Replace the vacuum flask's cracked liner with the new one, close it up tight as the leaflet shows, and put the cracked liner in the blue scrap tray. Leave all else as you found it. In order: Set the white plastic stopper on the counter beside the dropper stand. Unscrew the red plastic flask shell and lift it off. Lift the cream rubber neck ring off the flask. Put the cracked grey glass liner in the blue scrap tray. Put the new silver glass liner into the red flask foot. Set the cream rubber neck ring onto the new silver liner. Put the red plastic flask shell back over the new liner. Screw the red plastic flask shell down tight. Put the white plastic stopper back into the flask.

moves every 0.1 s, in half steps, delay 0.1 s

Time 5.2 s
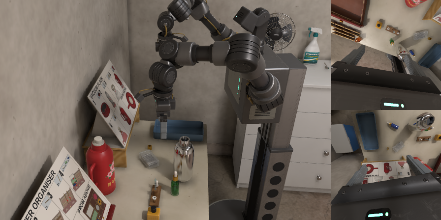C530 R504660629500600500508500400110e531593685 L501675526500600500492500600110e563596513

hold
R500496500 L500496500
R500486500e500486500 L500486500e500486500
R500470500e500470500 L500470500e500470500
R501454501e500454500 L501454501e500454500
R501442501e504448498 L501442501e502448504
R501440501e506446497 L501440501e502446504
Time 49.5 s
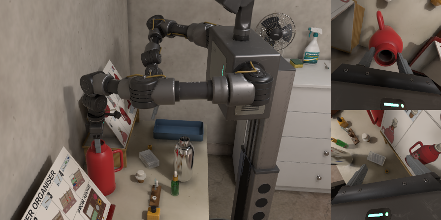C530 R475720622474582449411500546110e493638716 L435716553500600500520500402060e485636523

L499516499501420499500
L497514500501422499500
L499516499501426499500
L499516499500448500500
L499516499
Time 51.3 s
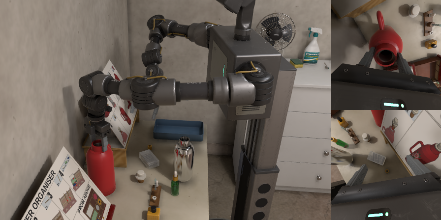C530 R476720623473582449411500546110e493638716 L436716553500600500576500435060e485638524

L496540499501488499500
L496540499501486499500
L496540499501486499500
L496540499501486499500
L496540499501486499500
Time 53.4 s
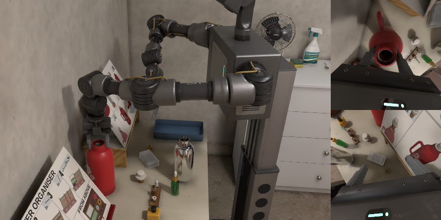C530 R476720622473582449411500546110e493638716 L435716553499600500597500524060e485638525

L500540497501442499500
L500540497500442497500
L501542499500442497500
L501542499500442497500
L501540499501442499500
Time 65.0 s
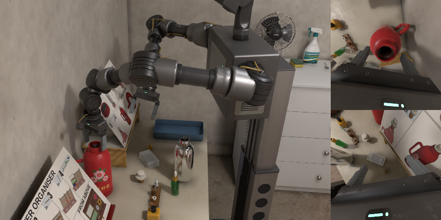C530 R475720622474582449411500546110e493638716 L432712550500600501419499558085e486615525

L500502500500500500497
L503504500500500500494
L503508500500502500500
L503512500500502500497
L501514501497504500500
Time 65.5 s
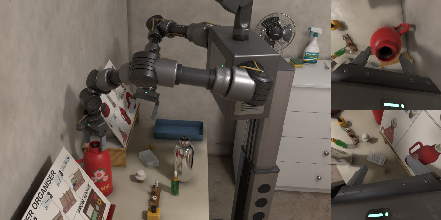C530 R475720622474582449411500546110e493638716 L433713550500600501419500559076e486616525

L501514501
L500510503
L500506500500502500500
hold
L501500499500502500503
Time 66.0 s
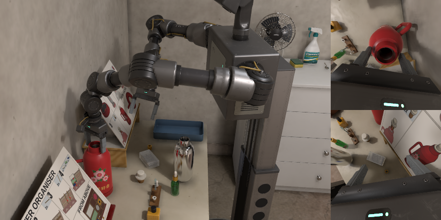C530 R475720622474582449411500546110e493638716 L433715550500600500420500560076e486617526

hold
L500500500500500500460
L500500500500500500460
L500500500500500500460
L500500500500500500460
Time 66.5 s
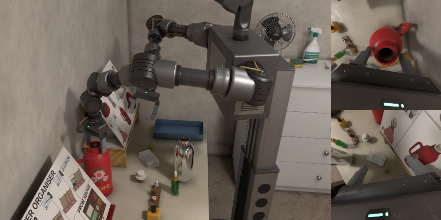C530 R475720622474582449411500546110e493638716 L433715550500600500421500561064e486617526

L500500500501500501460
L501500499501500501490
L501500499501500501490
L500500500500500500490
hold
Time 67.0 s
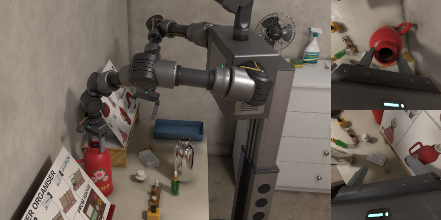C530 R475720622474582449411500546110e493638716 L433715550500600500421500561061e486617526

hold
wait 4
L500496500
L501492499
L501488499
L506484500
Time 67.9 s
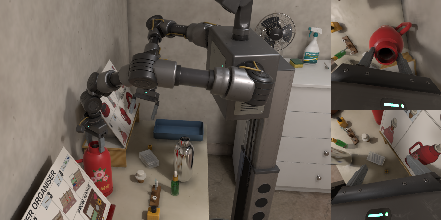C530 R475720622474582449411500546110e493638716 L433715550500600500421500561061e486617526

L510486504
L517490508
L517490511
L520490514
L517492511
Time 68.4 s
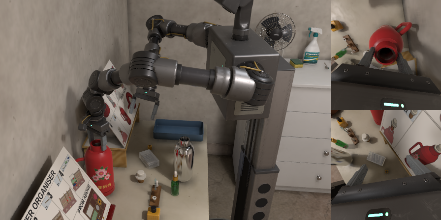C530 R475720622474582449411500546110e493638716 L435714551500600500421500561061e486615524

L516496510
L511496505
L509496505
hold
hold
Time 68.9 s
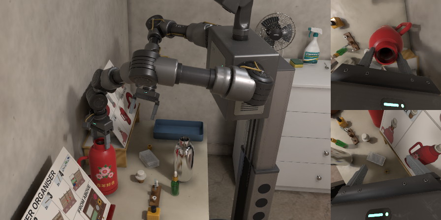C530 R475720622474582449411500546110e493638716 L438713553500600500421500561061e487613524

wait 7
L503494500
hold
hold
hold
L503496500
L501498499
L501500499
L500502500
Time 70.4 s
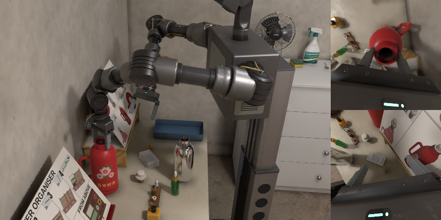C530 R475720622474582449411500546110e493638716 L439714553500600500421500561061e487614523

L500504500
L501504501
L501502501
L501502501
L503502500
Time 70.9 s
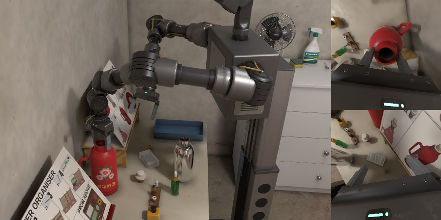C530 R475720622474582449411500546110e493638716 L438715553500600500421500561061e486615524

hold
L501502499
hold
L500496500
hold
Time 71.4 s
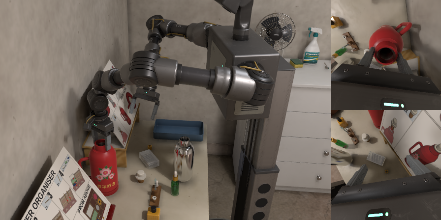C530 R475720622474582449411500546110e493638716 L439715553500600500421500561061e486615524

hold
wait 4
L501500499
L501502499
L501506499
hold
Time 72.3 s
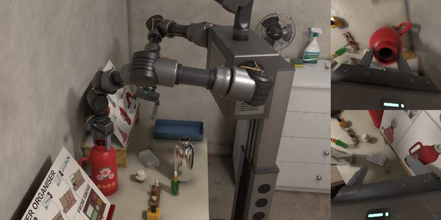C530 R475720622474582449411500546110e493638716 L439715553500600500421500561061e486615524

L501508499501488501500
L500508497501468501500
L499508499501444501500
L500508500501422501500
L500508500501410501500
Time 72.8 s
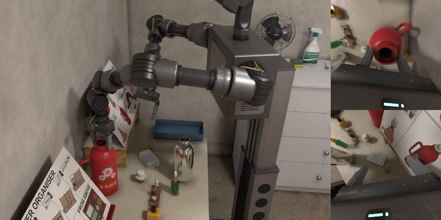C530 R475720622474582449411500546110e493638716 L439715553500600499406500534061e486617523

L501508501501404501500
L500508500501406501500
L501508501501406501500
L500508500500404500500
L501508501500404500500
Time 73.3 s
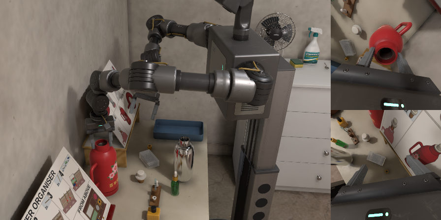C530 R475720622474582449411500546110e493638716 L439715553500600500409500459061e485622520

L500506503500404500500
L500506503501404501500
L499508501500404500500
L500508500500404500500
L500508500500404500500
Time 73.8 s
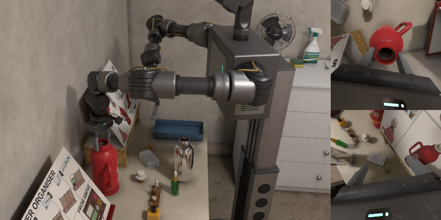C530 R475720622474582449411500546110e493638716 L439715553500600500456500410061e485626519

L500506500500404500500
L500508500500406500500
L500508500500404500500
L501508501500404500500
L500508503500404500500
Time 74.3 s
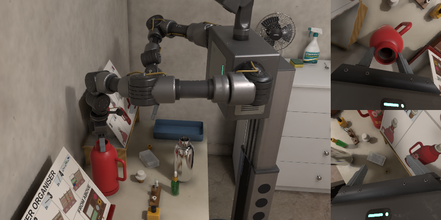C530 R475720622474582449411500546110e493638716 L439715553499600500531500405061e485631518

L500508503501404499500
L499508501501404499500
L500508500500404500500
L499508501500404500500
L499508501500406500500
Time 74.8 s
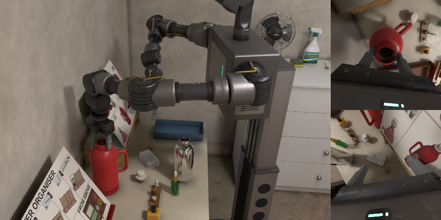C530 R475720622474582449411500546110e493638716 L439715553500600500592500460061e485636518

L499508501500404500500
L500508500500404500500
L500508500500404500500
L499508499501404501500
L497508500501406501500
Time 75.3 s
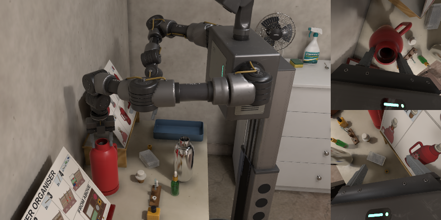C530 R475720622474582449411500546110e493638716 L439715553500600500596500528061e485636518

L497508500500404500500
L497508500500404500500
L499508499500404500500
L499508499500404500500
L499508499500404500500
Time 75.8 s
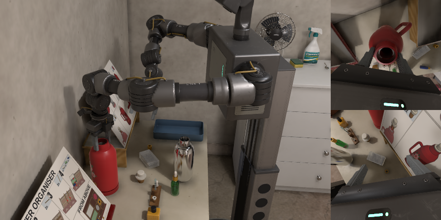C530 R475720622474582449411500546110e493638716 L439715554500600500550500587061e485636518

L499508499500404500500
L500508497500414500500
L500508497500430500500
L500510497500452500500
hold
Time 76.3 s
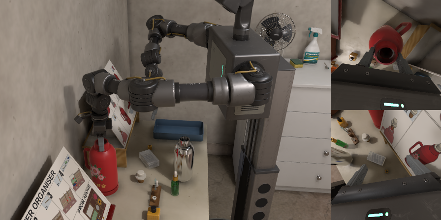C530 R475720622474582449411500546110e493638716 L439715554499600500482500598061e485635518

L500510497501492499500
hold
hold
L500508500500498500500e500496500
L500506500
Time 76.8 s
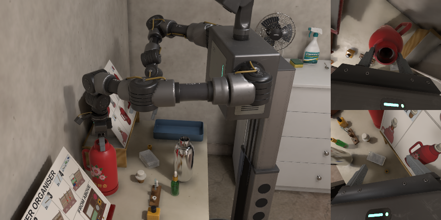C530 R475720623474582449411500546110e493638716 L439715554500600500479500598061e485635518

L500504500
L500502500e500492497
L500500497
L500498497e500486497
hold
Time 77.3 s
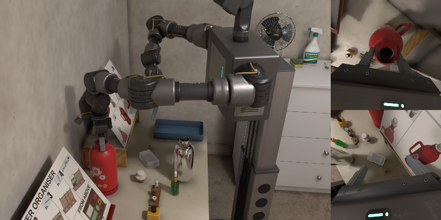C530 R475720622474582449411500546110e493638716 L439714553500600500478500598061e485633518

hold
hold
hold
hold
hold
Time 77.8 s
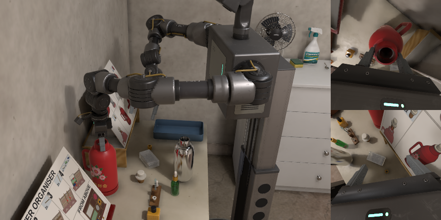C530 R475720622474582449411500546110e493638716 L439715553500600500478500598061e485632518

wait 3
L500496500
Le500490500
L500494500
L500492500e499484501
L500490500
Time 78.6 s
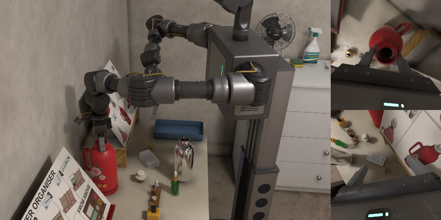C530 R475721622474582449411500546110e493638716 L438714553500600500478500598061e485631518

Le500484500
L503496500
hold
hold
hold
